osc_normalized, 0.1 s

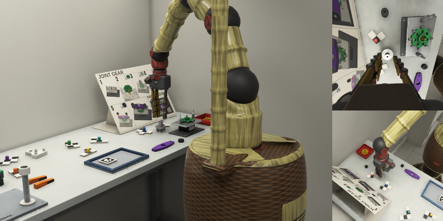R 623 -269 84, -1 0 -100, -100 -6 1, 37. Camera -708 1163 599, 65 -72 -25, -74 -67 -1

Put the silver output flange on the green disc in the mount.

[0.001, -0.001, -0.005, 0.000, 0.000, 0.000, 0.44]
